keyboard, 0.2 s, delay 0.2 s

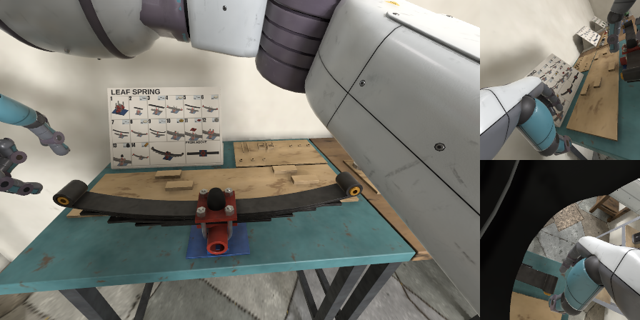R -338 173 268, 5 89 46, -11 46 -88, 35, tips 21 20 153, 21 96 155, 8 55 93. L -529 206 405, 19 97 18, -69 26 -68, 57, tips 21 -19 153, 30 -97 155, 6 -96 155. Base. Head -4 31. Camera 391, 0 52 86, 100 0 0

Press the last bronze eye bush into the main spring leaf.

R> a1 f14 i2 q4 x1 L> x1
